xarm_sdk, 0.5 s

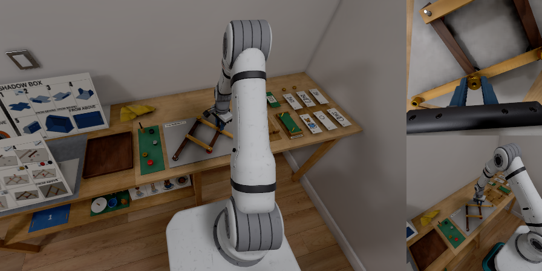R 574 -102 62, 0 -1 -100, 92 40 0, 24. Base. Head -14 53. Camera -4 132 803, 58 -14 -80, -24 -97 0
arm.set_servo_cartesian([574.4, -102.2, 62.3, -179.9, 0.3, 113.7])
arm.set_gripper_position(187)
base.move(0.0, 0.0, 0.0)
head.move(-13.9, 53.0)

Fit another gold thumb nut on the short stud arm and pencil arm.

arm.set_servo_cartesian([574.7, -102.5, 58.6, -179.9, 0.3, 113.8])
arm.set_gripper_position(142)
